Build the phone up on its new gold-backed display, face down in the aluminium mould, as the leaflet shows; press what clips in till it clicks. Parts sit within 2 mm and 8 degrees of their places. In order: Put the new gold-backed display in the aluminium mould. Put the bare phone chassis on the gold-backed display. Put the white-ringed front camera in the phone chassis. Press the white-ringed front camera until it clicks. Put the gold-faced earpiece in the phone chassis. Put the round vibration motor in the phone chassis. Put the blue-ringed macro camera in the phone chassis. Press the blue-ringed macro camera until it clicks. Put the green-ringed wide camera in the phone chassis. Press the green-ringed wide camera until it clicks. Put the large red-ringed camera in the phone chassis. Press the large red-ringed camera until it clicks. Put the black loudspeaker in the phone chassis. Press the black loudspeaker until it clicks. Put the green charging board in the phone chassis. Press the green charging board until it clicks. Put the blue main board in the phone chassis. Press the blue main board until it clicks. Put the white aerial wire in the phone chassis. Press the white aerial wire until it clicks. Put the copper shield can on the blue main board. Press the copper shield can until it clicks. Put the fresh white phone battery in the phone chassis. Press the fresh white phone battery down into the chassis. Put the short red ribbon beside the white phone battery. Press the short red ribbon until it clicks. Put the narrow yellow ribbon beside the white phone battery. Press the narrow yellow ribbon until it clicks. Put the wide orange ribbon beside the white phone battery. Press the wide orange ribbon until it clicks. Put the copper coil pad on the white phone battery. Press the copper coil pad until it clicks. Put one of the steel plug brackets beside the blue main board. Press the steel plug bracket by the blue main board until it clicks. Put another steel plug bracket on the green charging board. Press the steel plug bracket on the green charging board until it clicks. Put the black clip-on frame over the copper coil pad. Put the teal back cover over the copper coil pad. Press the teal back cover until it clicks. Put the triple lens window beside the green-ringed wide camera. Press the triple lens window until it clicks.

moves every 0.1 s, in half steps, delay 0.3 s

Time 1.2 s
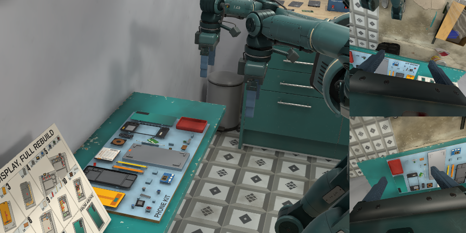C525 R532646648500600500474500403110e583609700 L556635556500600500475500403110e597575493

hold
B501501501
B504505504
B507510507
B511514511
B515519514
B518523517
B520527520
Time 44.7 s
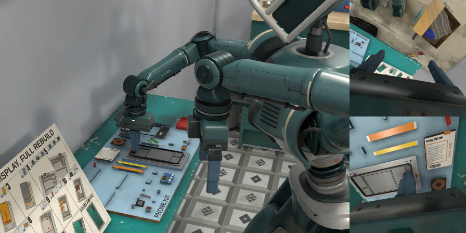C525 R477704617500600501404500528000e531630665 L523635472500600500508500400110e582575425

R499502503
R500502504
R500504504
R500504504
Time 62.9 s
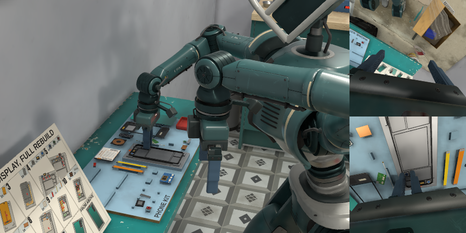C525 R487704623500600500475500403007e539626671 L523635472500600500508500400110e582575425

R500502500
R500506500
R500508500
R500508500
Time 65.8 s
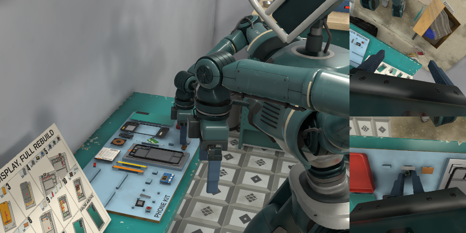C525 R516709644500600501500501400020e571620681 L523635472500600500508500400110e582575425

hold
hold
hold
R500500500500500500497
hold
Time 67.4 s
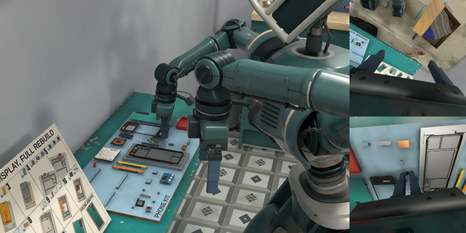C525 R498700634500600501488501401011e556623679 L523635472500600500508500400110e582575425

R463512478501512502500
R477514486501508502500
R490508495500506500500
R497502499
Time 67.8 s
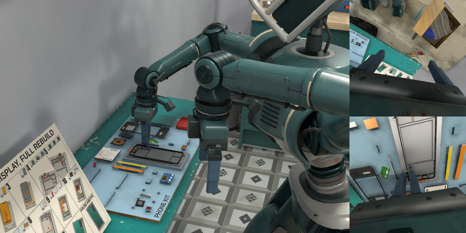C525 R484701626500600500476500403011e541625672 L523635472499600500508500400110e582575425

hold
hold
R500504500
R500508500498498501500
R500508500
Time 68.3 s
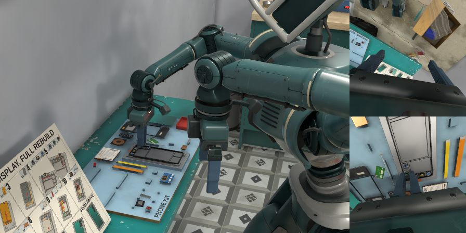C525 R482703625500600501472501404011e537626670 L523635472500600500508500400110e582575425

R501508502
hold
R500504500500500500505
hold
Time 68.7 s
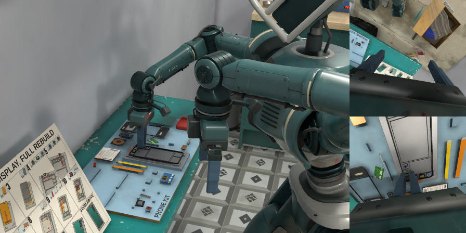C525 R482704625500600500473500404011e537626670 L523635472500600500508500400110e582575425

hold
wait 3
R500496500
R500492500
R501494497
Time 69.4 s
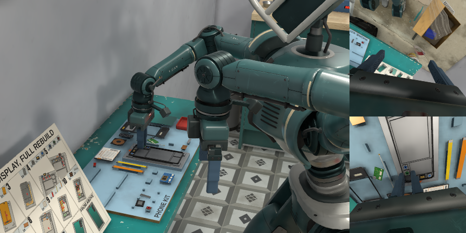C525 R482705625500600500473500404016e537627670 L523635472500600500508500400110e582575425

hold
R501500497502500499500
R499500498502500499484
hold
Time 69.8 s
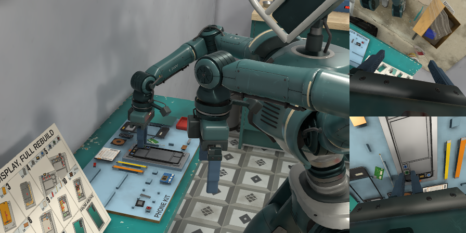C525 R482704625500600500473500404016e537626670 L523635472500600500508500400110e582575425

hold
hold
hold
R500502500
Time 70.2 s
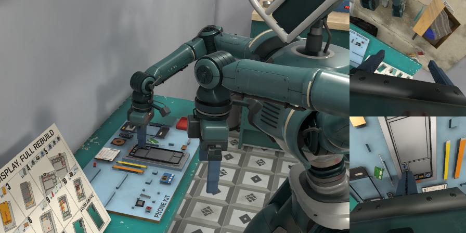C525 R482704624500600501473501404000e537627670 L523635472500600500508500400110e582575425

R501506502
R501508502
R500508500
R500508500
hold
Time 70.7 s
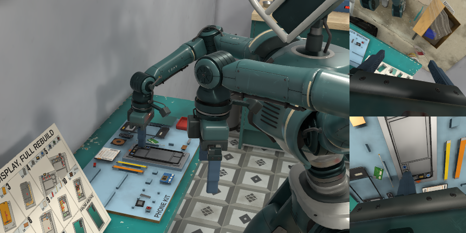C525 R482705625500600501473501404000e537627670 L523635472500600500508500400110e582575425

hold
R501490490
R504476476500500500523
R506472445
R511480414
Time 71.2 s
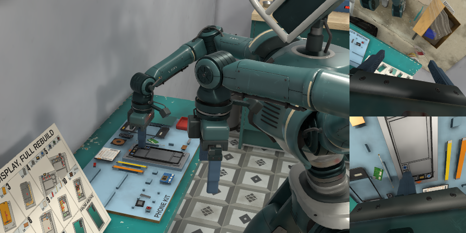C525 R482705625500600501473501404000e537627670 L523635472499600500508500400110e582575425

R511490399e448504461
R510498398e443504453
R512500397e444510447
R514500396e445514440
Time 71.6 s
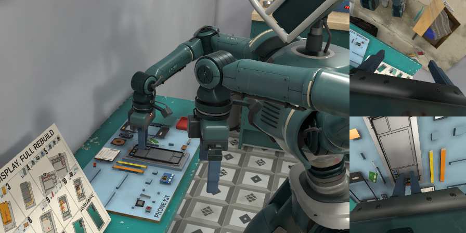C525 R484700610500600501473501404022e529627664 L523635472500600500508500400110e582575425

R514500396e445512433
R513500398e449512428
R511500399e452512421
R512500397e456512417
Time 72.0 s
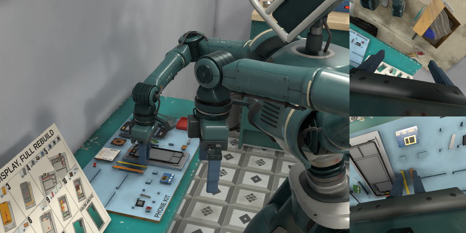C525 R486700590500600501473501404023e519629654 L523635472499600500508500400110e582575425

R512500397e461510413
R512502401
R511508411
R510512424
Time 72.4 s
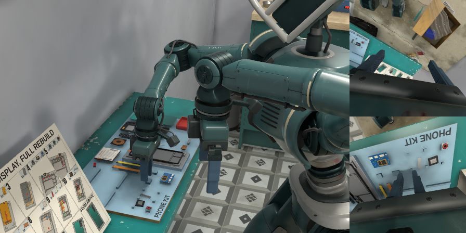C525 R489700567500600501473501404023e508631637 L523635472500600500508500400110e582575425

R505516447
R503518470
R502514487
hold
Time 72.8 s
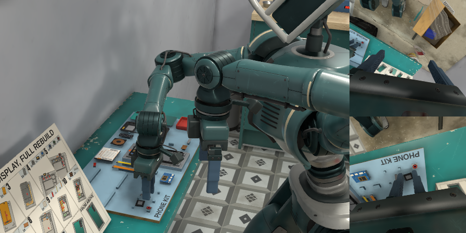C525 R491702547500600501473501404023e503634619 L523635472500600500508500400110e582575426

hold
hold
R500506500
R500514500
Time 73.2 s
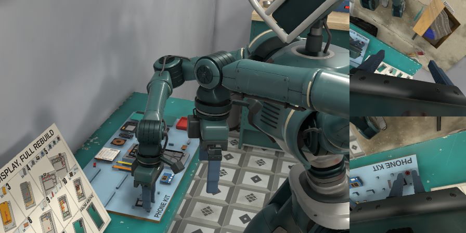C525 R491704543500600500473500404023e502636615 L523635472500600500508500400110e582575425

R500516500
R498510501
R500506500
R500504500
hold
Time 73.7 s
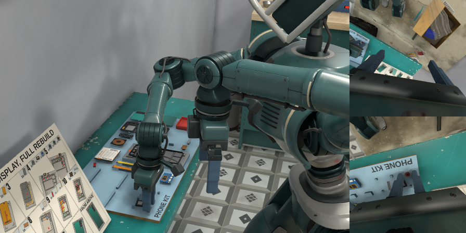C525 R491707543500600500473500404023e503637615 L523635472500600500508500400110e582575425

hold
R500500500500502500487
hold
hold
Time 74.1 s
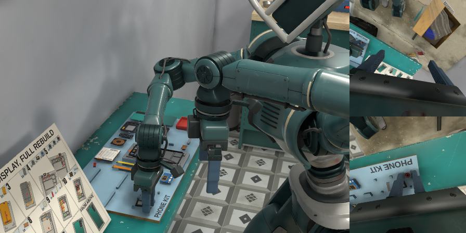C525 R491708543500600500473500404023e503637615 L523635472500600500508500400110e582575425

hold
hold
hold
hold
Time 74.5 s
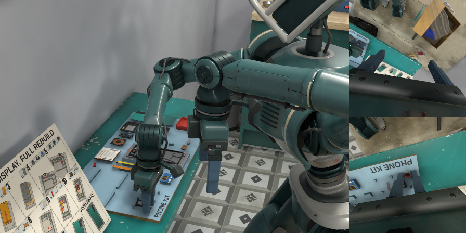C525 R491708543500600500472500404023e503638615 L523635472500600500508500400110e582575425

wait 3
R500480507
R498462520
R492462552
R487472583
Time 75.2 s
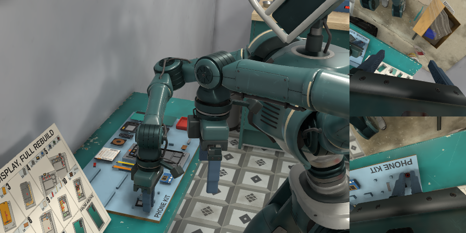C525 R491707543500600501472501404014e503638615 L523635472500600500508500400110e582575425

R484482601
R484494604
R485500605
R485500605
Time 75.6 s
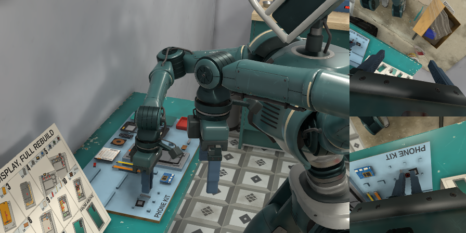C525 R489700556500600500472500404014e504633626 L523635472500600500508500400110e582575425

R485500605
R484500604
R484500604
R483500606
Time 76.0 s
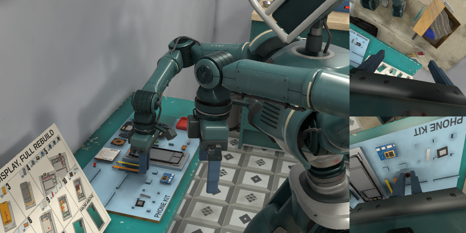C525 R486699580500600500472500404014e513630646 L523635472500600500508500400110e582575425

R485502605
R485502603
R484506594
R487510578e534490526
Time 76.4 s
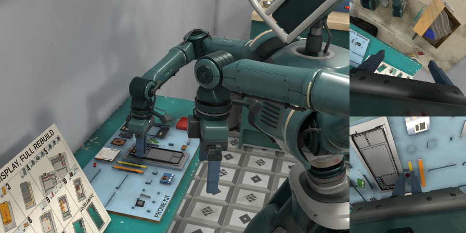C525 R482699604500600500472500404014e525628660 L523635472500600500508500400110e582575425

R491514555e521492515
R495516534
R498512515
hold
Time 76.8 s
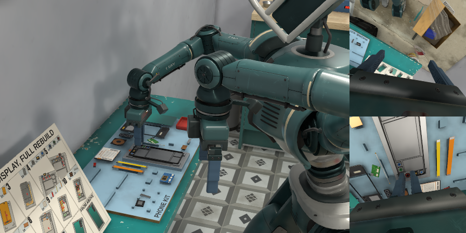C525 R480701623500600500472500404014e535626669 L523635472499600500508500400110e582575425

hold
hold
R500504500500498500500
R500508500
R500510500
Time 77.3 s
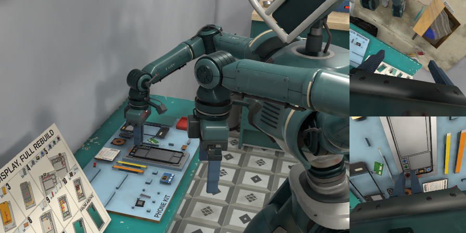C525 R479703626500600501472501404014e536626669 L523635472500600500508500400110e582575425

R499508498
R499504498
R500502500500500500514
R500502500498500501505
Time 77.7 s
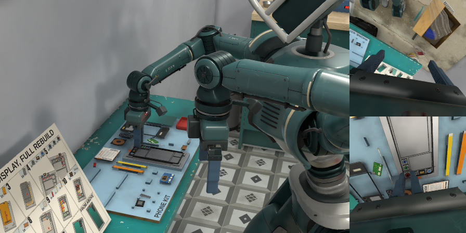C525 R479705626500600501473501404014e536626669 L523635472500600500508500400110e582575425

hold
R500500500500500500500
hold
hold
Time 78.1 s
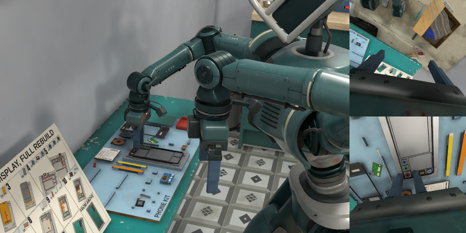C525 R479705626500600500473500404021e536627669 L523635472500600500508500400110e582575425

R500496500
R500492500
hold
hold
R500500500500500500481
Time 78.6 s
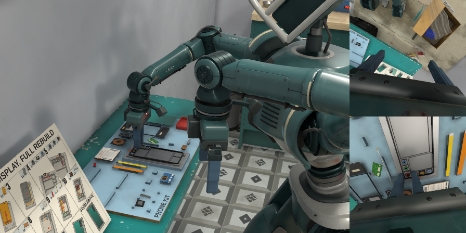C525 R479705626500600500473500404019e536627669 L523635472500600500508500400110e582575425

hold
hold
hold
hold
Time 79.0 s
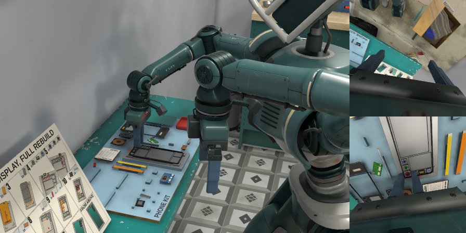C525 R479704626500600500473500404015e536626669 L523635472500600500508500400110e582575425

R500502500
R500506500
R500508500
R500508500
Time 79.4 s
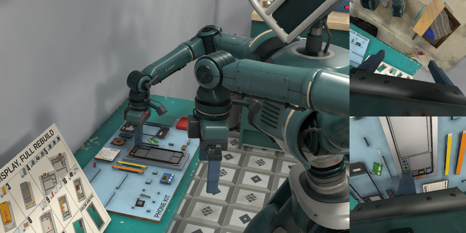C525 R479704626500600500473500404000e536626669 L523635472500600500508500400110e582575425

R500508500
hold
hold
R502490492
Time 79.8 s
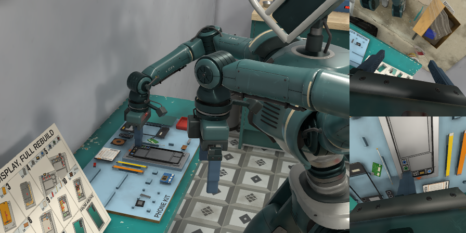C525 R479705626500600500473500404000e536627669 L523635472499600500508500400110e582575425

R503476477500498500534
R504472449
R509480422500496500500
R511492407
R511498402500496500500
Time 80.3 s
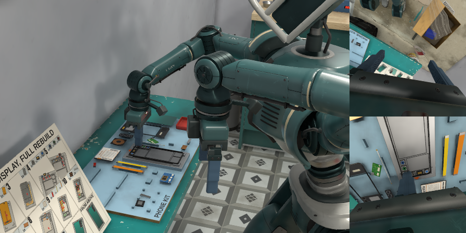C525 R480703624500600500474500404002e535626669 L523635472500600500508500400110e582575425

R512500404500496500500e448502452
R512500404500496500500e449506447
R511498402500496500500e450512441
R512500404500496500500e452512436
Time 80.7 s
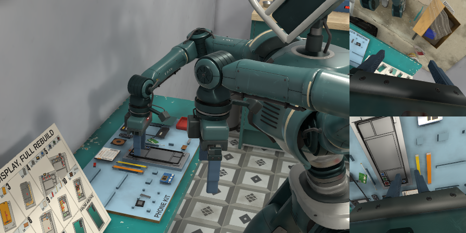C525 R481700604500600500476500403034e526628662 L523635472500600500508500400110e582575425

R512500404500496500500e454508432
R510500405
R509502403498496501500
R511506407
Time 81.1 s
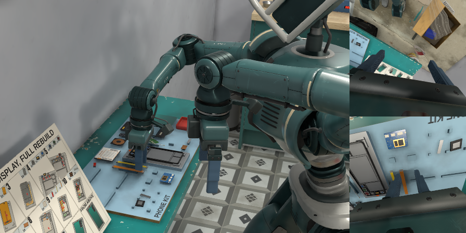C525 R484700582500600501479501402034e515630649 L523635472500600500508500400110e582575425

R509512419500496500500
R507516435499496498500
R505522457499496498500
R503522477
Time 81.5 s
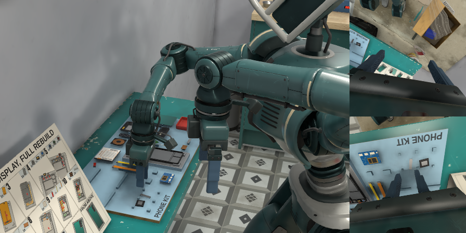C525 R486701561499600501482500402034e506632632 L523635472500600500508500400110e582575425

R502514492498498501500
hold
hold
hold
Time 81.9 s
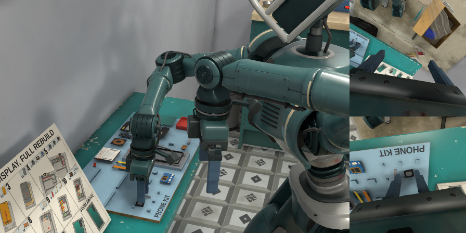C525 R487705551500600501484501401034e504635622 L523635472500600500508500400110e582575425

R498512501
R498522501500502500500
R500518500
R500510500
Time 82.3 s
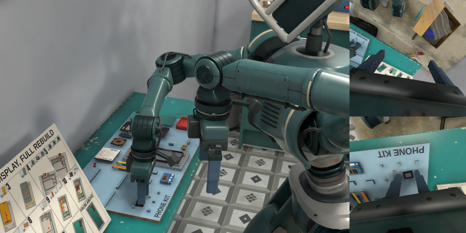C525 R487706551500600500485500401034e504636622 L523635472500600500508500400110e582575425

R500506500
R500504500
hold
hold
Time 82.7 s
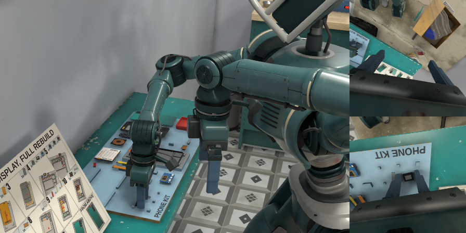C525 R487709551500600500484500401034e504637622 L523635472500600500508500400110e582575425

R500500500500500500487
hold
hold
hold
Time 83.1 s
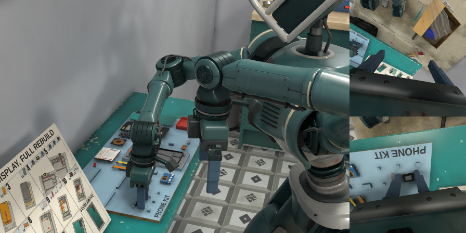C525 R487710551500600500484500401034e504638622 L523635472500600500508500400110e582575425

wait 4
R501480502
R505460511
R516456542500502500500
R528464572500504500500
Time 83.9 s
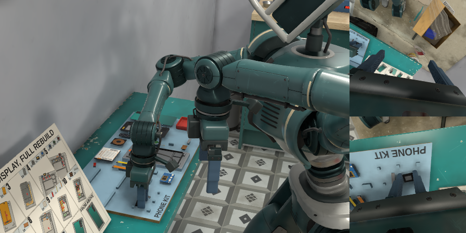C525 R487710551500600500484500401025e504638622 L523635472500600500508500400110e582575425

R536478590500504500500
R539490595502504499500
R539498595502504499500
R540500597502506499500
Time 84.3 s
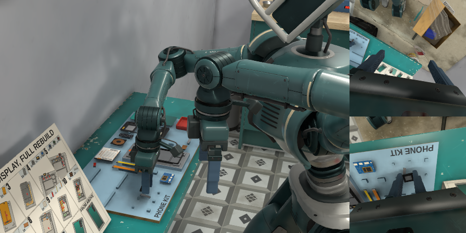C525 R491701559499600500482500402025e506633632 L523635472500600500508500400110e582575425

R541502599
R539502598500504500500
R538502596500506500500
R538502594
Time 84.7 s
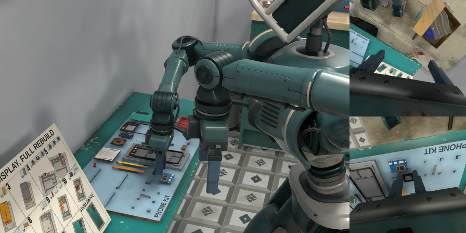C525 R500700581499600500479500402025e517630652 L523635472500600500508500400110e582575425

R535506584502504499500
R529510571502506499500
R520514551
R512516530500502500500
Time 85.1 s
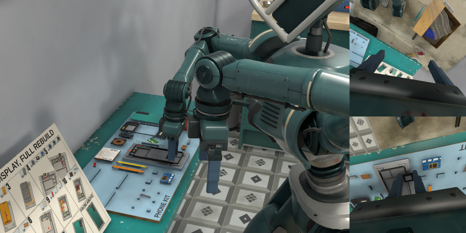C525 R508700602499600500476500403025e537627670 L523635472500600500508500400110e582575425

R506512513
hold
hold
hold
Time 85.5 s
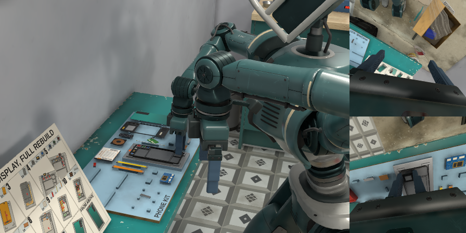C525 R513703614499600500473500404025e549625676 L523635472500600500508500400110e582575425

R498504501
R498506501499502498500
R500508500
R502506499
R500504500
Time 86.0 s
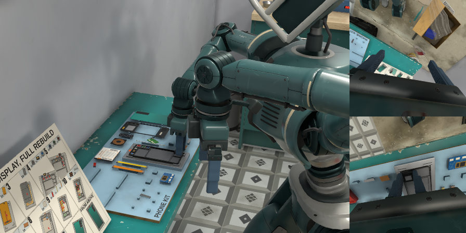C525 R513704615499600500473500404025e549626676 L523635472500600500508500400110e582575425

R500504500500500500515
R500502500500500500505
hold
hold
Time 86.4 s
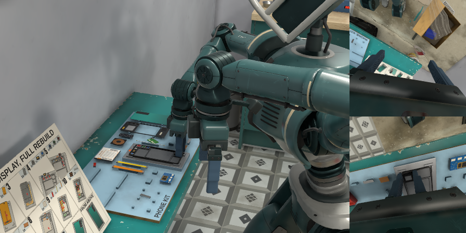C525 R513705615500600500472500404025e549626676 L523635472500600500508500400110e582575425

hold
hold
R500496500
R500494500
R495496499
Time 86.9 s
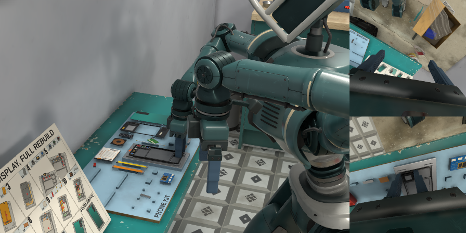C525 R513705615500600500472500404030e549626676 L523635472500600500508500400110e582575425

R492498498500498500500
R493500500
hold
hold
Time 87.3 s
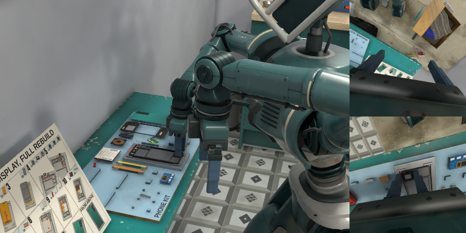C525 R513704615500600500472500404030e549626676 L523635472500600500508500400110e582575425

R500500500500500500470
hold
hold
hold
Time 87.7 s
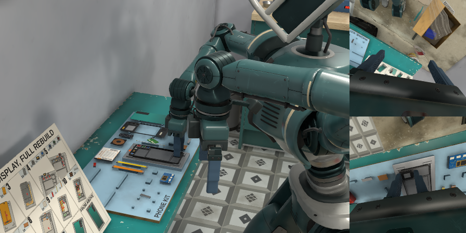C525 R512704615500600500473500404027e548626676 L523635472500600500508500400110e582575425

hold
hold
hold
R500502500
